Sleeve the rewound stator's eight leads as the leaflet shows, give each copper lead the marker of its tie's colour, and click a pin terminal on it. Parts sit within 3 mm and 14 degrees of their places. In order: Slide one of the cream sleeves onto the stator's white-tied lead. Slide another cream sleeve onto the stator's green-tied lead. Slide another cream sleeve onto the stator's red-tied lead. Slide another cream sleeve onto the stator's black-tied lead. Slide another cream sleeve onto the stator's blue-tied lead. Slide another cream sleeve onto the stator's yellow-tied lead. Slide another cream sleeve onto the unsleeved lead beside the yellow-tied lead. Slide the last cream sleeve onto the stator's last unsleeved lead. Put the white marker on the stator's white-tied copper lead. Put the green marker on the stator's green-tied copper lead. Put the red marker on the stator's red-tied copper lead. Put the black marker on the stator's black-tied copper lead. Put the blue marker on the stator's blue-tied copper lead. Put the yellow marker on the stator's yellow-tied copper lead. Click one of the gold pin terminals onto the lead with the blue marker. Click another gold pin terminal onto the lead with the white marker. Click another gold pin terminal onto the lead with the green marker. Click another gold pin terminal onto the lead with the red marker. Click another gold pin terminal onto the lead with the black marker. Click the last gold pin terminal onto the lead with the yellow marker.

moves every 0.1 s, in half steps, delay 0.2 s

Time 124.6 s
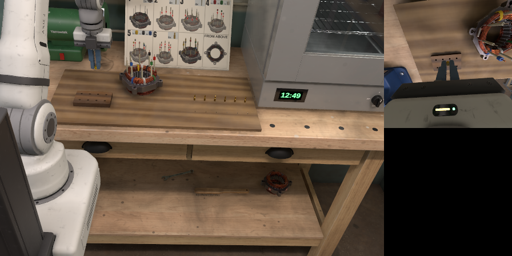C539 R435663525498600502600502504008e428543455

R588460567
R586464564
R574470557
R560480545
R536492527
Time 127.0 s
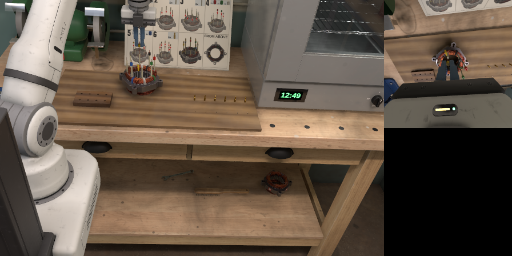C539 R466654547499600502600501504008e442554467

R500508500
R500508500
R499510498
R499510498
R500510500
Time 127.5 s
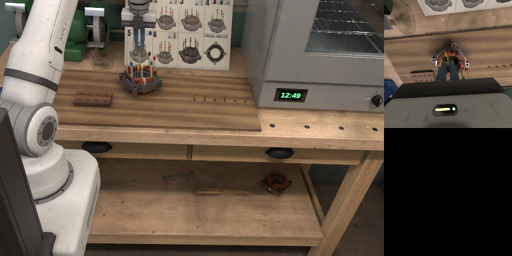C539 R466657547499600502600501504008e442555468

R500512500
R500512500
R500512500
R500510500
R500508500500500500515
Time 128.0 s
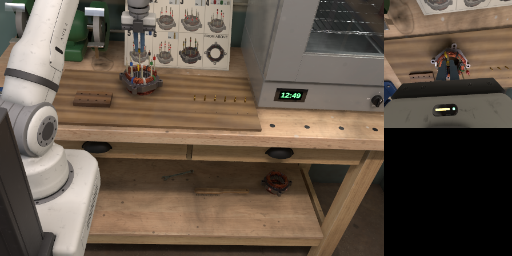C539 R466660547499600502600501504008e442556469

R500504500500500500511
hold
hold
hold
hold
